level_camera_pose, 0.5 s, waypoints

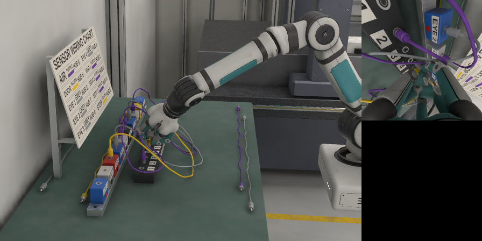R -95 655 1607, -50 75 44, -11 -55 83, 22, tips 0 23 110, 10 -1 145, -16 -18 82, -5 8 145, -23 -7 146. Base. Camera 738, 1 35 94, 100 -2 0
R476664652450575544489445583022t500500500i500500500m500500500r500500500l500500500 B500500500

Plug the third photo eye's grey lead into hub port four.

R478665652449574544490444582019t500504490i493503495m503502512r506495495
